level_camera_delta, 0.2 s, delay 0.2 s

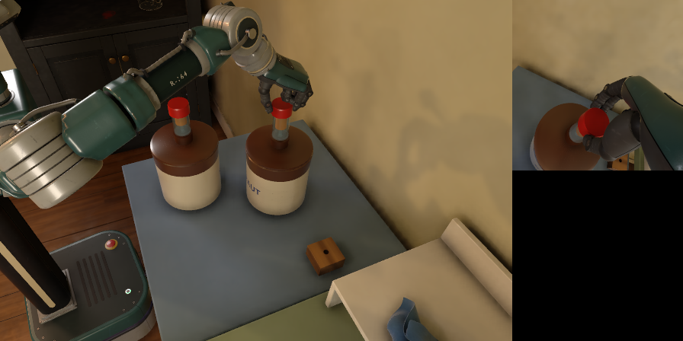R 58 455 624, -2 99 12, 95 -2 30, 36, tips 15 22 124, 24 72 125, 6 73 125, -10 43 56, -22 42 51. Camera 1491, 1 72 69, 100 -1 0

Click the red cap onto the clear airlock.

R500506500500500500485t502525493i498488497m500489497r500500500l500500500
